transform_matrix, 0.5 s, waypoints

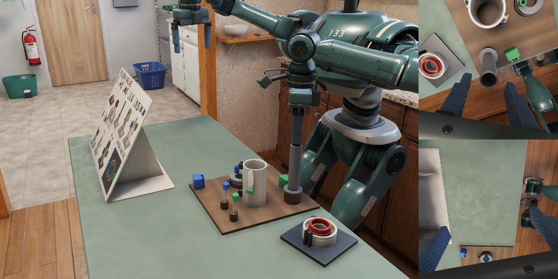R 473 -219 333, 0 1 -100, -97 -24 0, 110. L 396 281 195, 0 0 -100, -57 -82 0, 46. Base. Camera 887 956 546, -34 -85 -40, -93 38 -3
right matrix: 0.241 -0.970 0.001 0.473 -0.970 -0.241 0.007 -0.219 -0.007 -0.002 -1.000 0.333; gripper: 0.110
left matrix: 0.820 -0.573 0.003 0.396 -0.573 -0.820 -0.005 0.281 0.006 0.002 -1.000 0.195; gripper: 0.046
base: 0.000 0.000 0.000

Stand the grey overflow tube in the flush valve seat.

left matrix: 0.820 -0.572 0.003 0.395 -0.572 -0.820 -0.007 0.281 0.007 0.004 -1.000 0.134
